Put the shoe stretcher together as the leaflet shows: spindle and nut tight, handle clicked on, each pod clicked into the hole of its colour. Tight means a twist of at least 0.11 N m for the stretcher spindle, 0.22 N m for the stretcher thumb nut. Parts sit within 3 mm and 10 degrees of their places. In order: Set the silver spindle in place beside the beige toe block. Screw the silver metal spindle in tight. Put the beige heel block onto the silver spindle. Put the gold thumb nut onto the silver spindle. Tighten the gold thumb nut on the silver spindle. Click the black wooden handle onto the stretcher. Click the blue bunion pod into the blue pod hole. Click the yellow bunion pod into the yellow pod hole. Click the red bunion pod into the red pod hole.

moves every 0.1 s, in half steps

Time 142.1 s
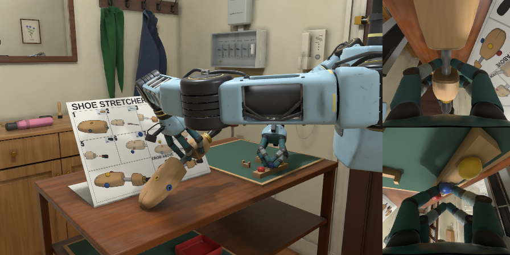C512 R568587514476575438594501465018t519482631i519517630m481506630r481495630e637502544 L499569476543586527439507579011t519514630i519486631m481468631r481531630e505523395

Rt500513495
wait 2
R493484495
R485466489
R457460460t500511497i500486495m500486493r500514493
R428468427t500507498i500491497m500491496r500508496
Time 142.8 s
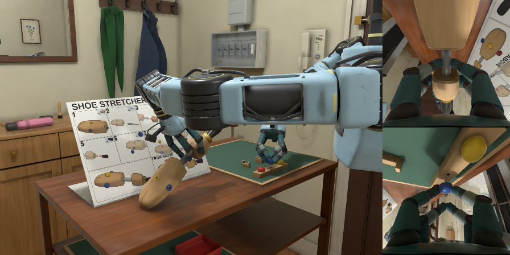C512 R566583512476575438594501465018t519483630i519517630m481506630r481495630e638500544 L499569476543586527439507579011t519514630i519486631m481468631r481531630e505523395

R401484395500498500500t500505499i500493498m500493497r500507497
R389494382503496503500t500506498i500491497m500492496r500508496
R385500377516496518500t500507497i500489496m500490495r500510495
R387500376533494538500t500508497i500486495m500488494r500512494e442672495
R385498374554490556500t500509497i500484494m500486493r500514493 L494500502
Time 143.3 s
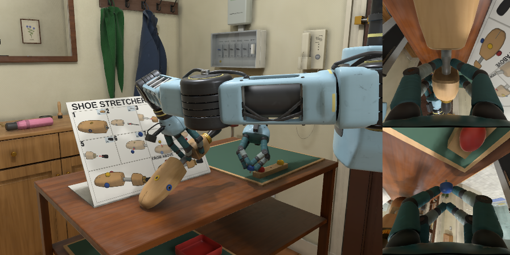C512 R544582488471579445594513470018t519483630i519518631m481506630r481494630e628532547 L499569476543586527439507579011t519514630i519486631m481468631r481531630e505523395

R384494373570486569500t500510497i500483493m500485492r500516492
R384492373586482571500t500512496i500481492m500483491r500517490
R387490376595482569500
R397490385594484559500r500517491
R411490392586486547500t500511496e315530394
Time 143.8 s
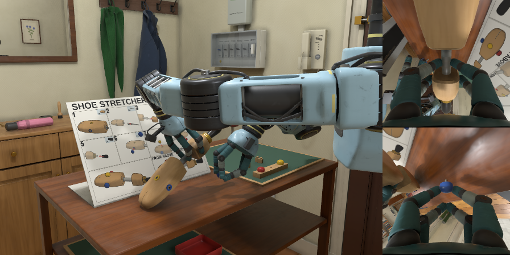C512 R524581467444581483582557502017t519484630i519517631m481506630r481495630e596561533 L499569476543586527439507579011t519514630i519486631m481468631r481531630e505523395

R422496398580488537500e301452411
R416504395584488530500e286400392
R405514391593488525500e295378353
R406530401588492519500e339392330
R415544420576494514500e392414337
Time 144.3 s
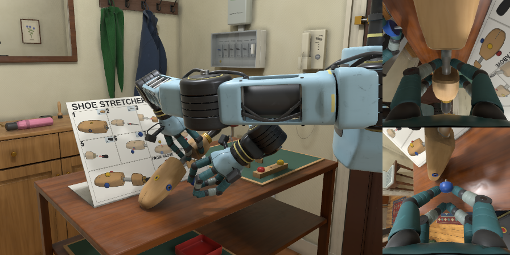C512 R504582444427564526567557547017t519484630i519517631m481506630r481495630e556546508 L499569476543586527439507579011t519514630i519486631m481468631r481531630e505523396

R433546460549496508500e440438388
R451538495527498503500e468452443
R469524513e486468483
R482514513e493480498
R492508507t500509497i500484494m500486493r500514493
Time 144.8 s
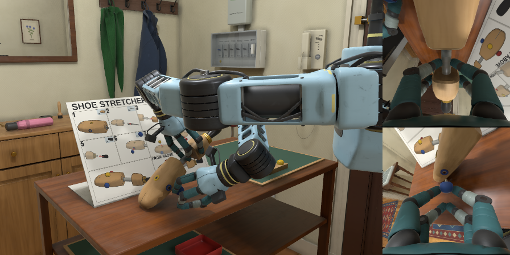C512 R496588443426556536565550557017t519484630i519517631m481506630r481495630e548537495 L499569476543586527439506579011t519514630i519486631m481468631r481531630e505523395

Rt500505499i500490497m500491496r500508496
Rt500504499i500492497m500493497r500507497
hold
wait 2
R498506501
R500506500 Lt500483493i500528485r500467488
